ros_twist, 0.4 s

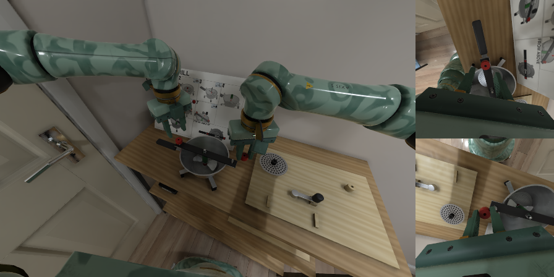R 414 -62 160, -1 -1 -100, -23 97 0, 24. L 473 164 176, 0 0 -100, 74 -67 0, 42. Base. Camera 153 11 494, 68 10 -73, 14 -99 0

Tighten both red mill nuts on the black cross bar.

right_twist: {linear: {x: 0.033, y: 0.063, z: 0.003}, angular: {x: 0.01, y: 0.00, z: 0.13}}
right_gripper: {position: 0.000}
left_twist: {linear: {x: -0.001, y: -0.006, z: -0.006}, angular: {x: 0.00, y: -0.01, z: 0.00}}
left_gripper: {position: 0.042}
cmd_vel: {linear: {x: 0.000, y: 0.000}, angular: {z: 0.000}}
